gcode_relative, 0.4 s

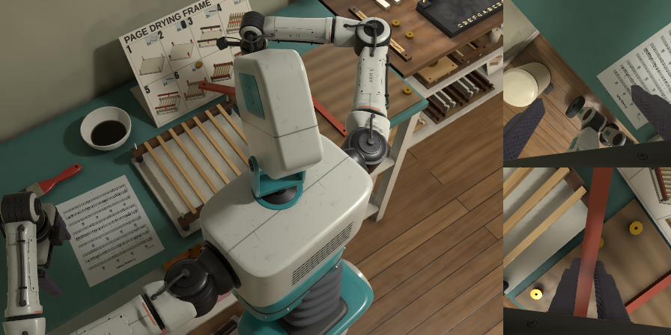R 487 -301 137, -1 -1 -100, 56 -83 0, 21. L 353 406 213, 0 0 -100, 77 -64 0, 128. Base. Camera -356 416 1438, 42 -35 -84, -66 -75 -2

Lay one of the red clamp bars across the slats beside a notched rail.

T1 G91 G1 X29.7 Y66.4 Z0.5 A0.2 B-0.2 C16.0 S12.0
